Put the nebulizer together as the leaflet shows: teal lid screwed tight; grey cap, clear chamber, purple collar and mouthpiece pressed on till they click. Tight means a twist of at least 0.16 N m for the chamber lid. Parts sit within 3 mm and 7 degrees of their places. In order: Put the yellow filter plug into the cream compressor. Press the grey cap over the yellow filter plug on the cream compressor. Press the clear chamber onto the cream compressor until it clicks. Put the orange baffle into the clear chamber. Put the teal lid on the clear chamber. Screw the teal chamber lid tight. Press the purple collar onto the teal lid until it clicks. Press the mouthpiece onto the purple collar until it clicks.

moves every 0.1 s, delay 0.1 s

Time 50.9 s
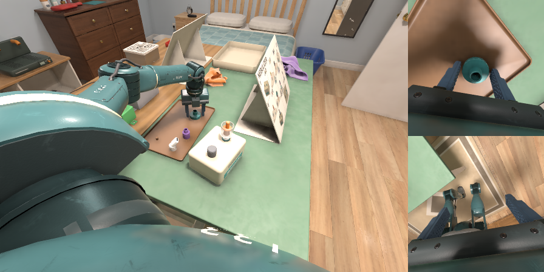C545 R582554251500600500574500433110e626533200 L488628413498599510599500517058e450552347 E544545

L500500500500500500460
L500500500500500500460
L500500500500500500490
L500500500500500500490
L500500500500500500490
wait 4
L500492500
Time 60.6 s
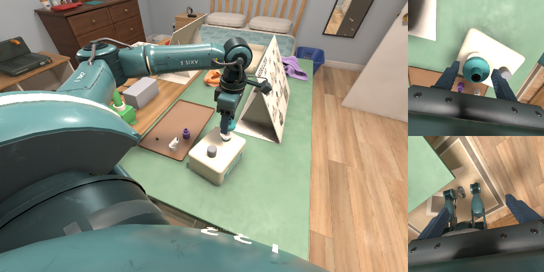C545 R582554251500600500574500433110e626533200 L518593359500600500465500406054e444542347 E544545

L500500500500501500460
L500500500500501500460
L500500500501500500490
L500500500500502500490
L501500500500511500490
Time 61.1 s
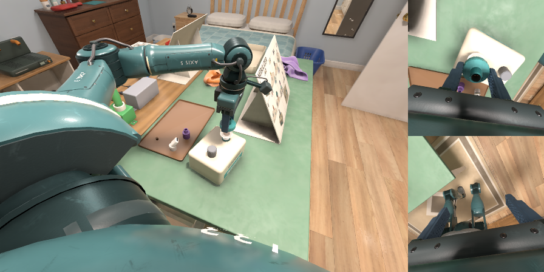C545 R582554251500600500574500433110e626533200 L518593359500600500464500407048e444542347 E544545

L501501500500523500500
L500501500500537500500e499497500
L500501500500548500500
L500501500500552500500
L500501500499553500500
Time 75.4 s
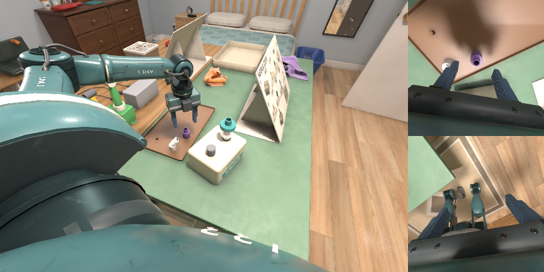C545 R582553250500600500574499433110e626533200 L481611380500600499590500544066e422541337 E544545

L500507500501500500484
L500515501500500500476
L500522501500500500500
L500525501
L500523500e504502502
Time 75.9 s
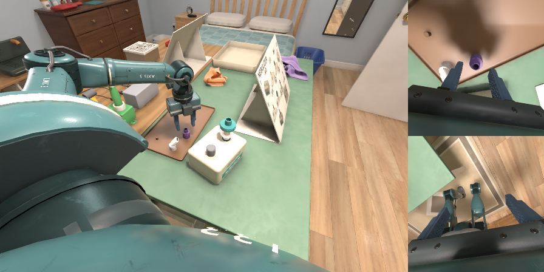C545 R582553250500600500574499433110e626533200 L481618380500600500590500544042e423543338 E544545

L500518500500500500496
L500510500
L500505499
hold
L500500500
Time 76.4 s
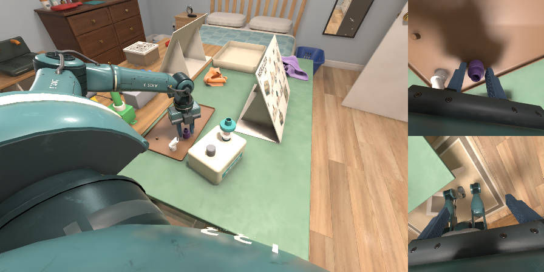C545 R582554251500600500574499433110e626533200 L481625380500600500590500544038e425544339 E544545

L500500500500500500462
hold
hold
hold
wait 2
L500493500
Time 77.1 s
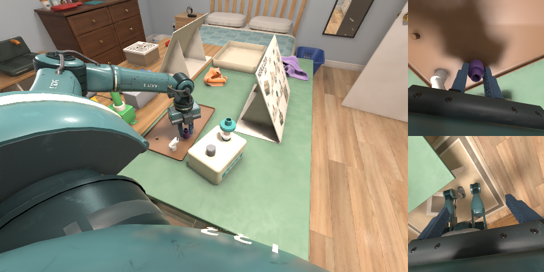C545 R582554250500600500574499433110e626533200 L481625380500600500590500544029e425544339 E544545

L500483500
L500468501
L500456501
L500449500
L502447499
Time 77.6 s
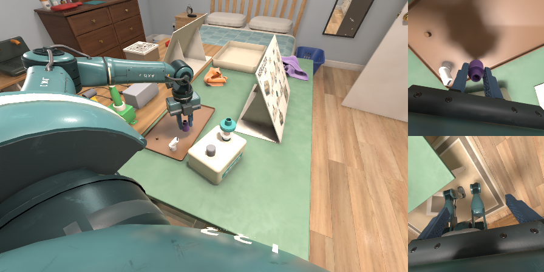C545 R582554250500600500574499433110e626533200 L481612381500600500590500544029e422541337 E544545

L509447495
L517451490
L528461485
L537471479500500500500
L543480476e527495514
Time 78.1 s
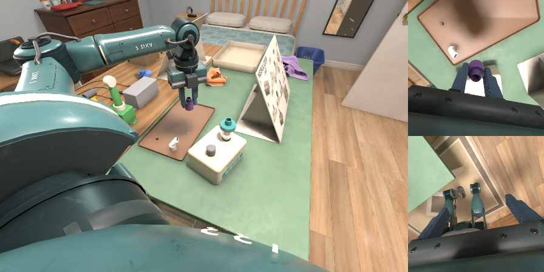C545 R582554251500600500574499433110e626533201 L490585375500600500590500544029e426537340 E544545

L546485474e531495515
L544488475e533497514
L539491478e531498511
L529497484e524499508
L519504489e515501505
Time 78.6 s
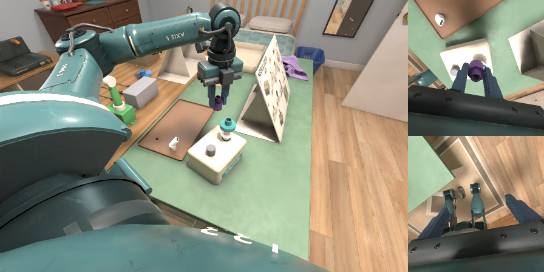C545 R582554251500600500574499433110e626533200 L513578363500600500590500544029e442535347 E544545

L510508495e507502502
L504507499
L500504500
hold
hold
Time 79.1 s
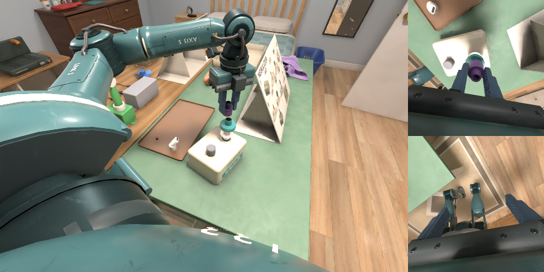C545 R582553250500600500574499433110e626533200 L517580361500600500590500544029e444536348 E544545

hold
L500501499
L501502497
L502502496
L503502495
L503502495
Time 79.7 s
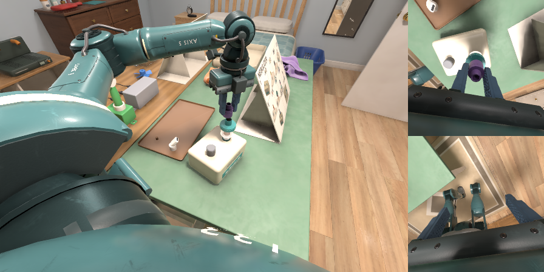C545 R582553251500600500574499433110e626533200 L518581360500600500590500544029e444536348 E544545

L502502495
L501503496
L500505499
L500506500
L500506500
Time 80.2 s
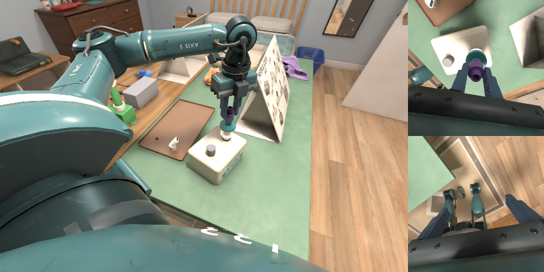C545 R582553250500600500574499433110e626533200 L518583358500600500590500544029e445537348 E544545

L500506500
L500506500
L500506500
L500505500
L500505500
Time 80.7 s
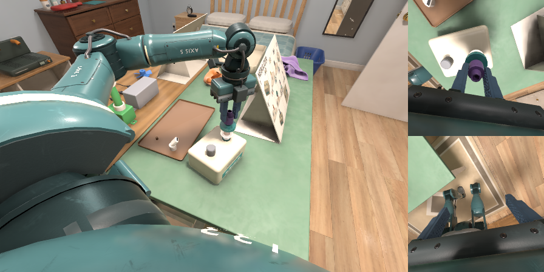C545 R582553250500600500574499433110e626533200 L519586358500600500590500544029e445538348 E544545

L500506500
L500505500
L500503500
L500499500
hold
hold
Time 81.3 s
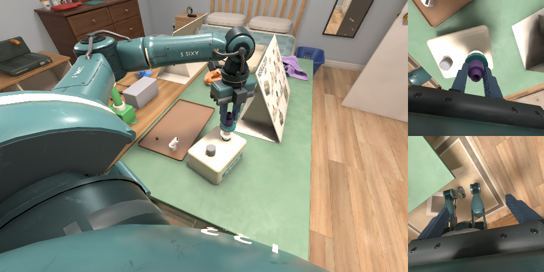C545 R582553250500600500574499433110e626533200 L518588358500600500590500544029e444538348 E544545

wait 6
L500498500500500500515
hold
hold
hold
L500501500
